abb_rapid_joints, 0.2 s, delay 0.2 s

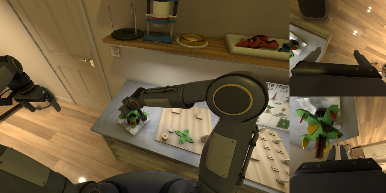R joints -34 34 4 104 -28 22 9, 464 105 1066, 38 42 -82, -75 67 0, 14. L joints 4 11 -25 78 -13 82 -28, 400 464 1163, 0 0 -100, 0 100 0, 110. Torso joints 570. Base. Camera 54 0 1586, 70 -2 -71, -3 -100 0
T_ROB_R: MoveAbsJ [-34.2,34.1,4.3,103.8,-28.1,22.3,9.1], vmax, fine, tool0;
T_ROB_R: g_MoveTo 14.2;
T_ROB_L: MoveAbsJ [3.9,11.1,-25.4,78.5,-13.0,82.0,-27.7], vmax, fine, tool0;
T_ROB_L: g_MoveTo 110.0;
Set_torso [569.8];
Set_base [0.0,0.0,0.0];

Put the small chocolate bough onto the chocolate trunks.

T_ROB_R: MoveAbsJ [-33.4,26.9,6.4,107.4,-26.3,26.1,7.8], vmax, fine, tool0;
T_ROB_L: MoveAbsJ [3.9,11.1,-25.4,78.4,-13.0,82.0,-27.8], vmax, fine, tool0;
Set_base [0.0,0.1,0.0];
